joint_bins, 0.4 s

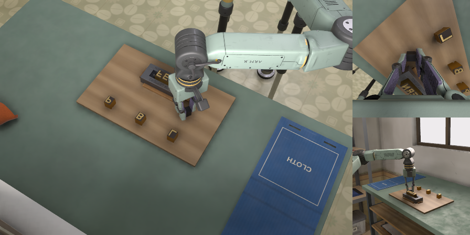R joints -29 102 83 106 77 93 -114, 659 -203 42, 0 0 -100, 59 -81 0, 23. Torso joints 564. Camera 1175 -147 926, -48 -8 -88, -18 98 1

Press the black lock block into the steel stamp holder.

128 133 123 125 122 132 129 31 128
